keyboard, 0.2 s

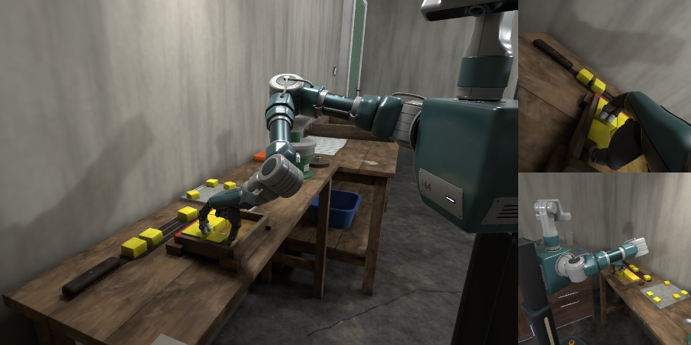R -97 361 663, -23 97 12, -87 -26 41, 47, tips 16 15 124, 24 76 125, 6 78 126, -10 41 61, -21 40 55. Base. Camera 418, 0 30 95, 100 0 0

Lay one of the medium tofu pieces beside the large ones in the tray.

> a5 r2 w3 z3 middle 0 1 1
